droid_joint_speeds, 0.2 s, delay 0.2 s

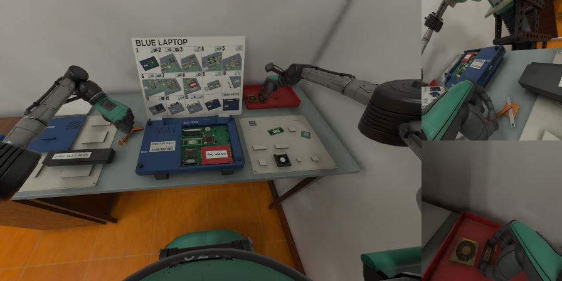R joints 87 35 -102 39 104 -32 14, 729 -333 -3, 5 25 -97, 99 -17 1, 27, tips 15 19 125, 16 77 126, 6 45 63, -10 43 56, -22 42 51. L joints 68 31 -44 42 90 -109 -115, 536 276 2, -5 -8 -100, 52 85 -9, 0, tips 18 -39 106, 19 -51 108, 7 -44 68, -10 -41 60, -22 -41 55. Torso joints 235. Base. Head -6 46. Camera 137 -8 453, 59 -7 -80, -10 -100 1

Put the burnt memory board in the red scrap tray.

[0.00, 0.00, 0.00, 0.00, 0.00, 0.00, 0.00, 0.57, 0.000, -0.024, 0.000, 0.000, 0.027, -0.001, 0.000, -0.003, 0.020, 0.000, 0.004, 0.012, 0.000, -0.002, 0.008, 0.00, 0.00, 0.00, 0.00, 0.00, 0.00, 0.00, 1.00, 0.000, 0.000, 0.000, 0.000, 0.000, 0.000, 0.000, 0.000, 0.000, 0.000, 0.000, 0.000, 0.000, 0.000, 0.000, 0.000, 0.000, 0.000, 0.00, 0.00, 0.00]
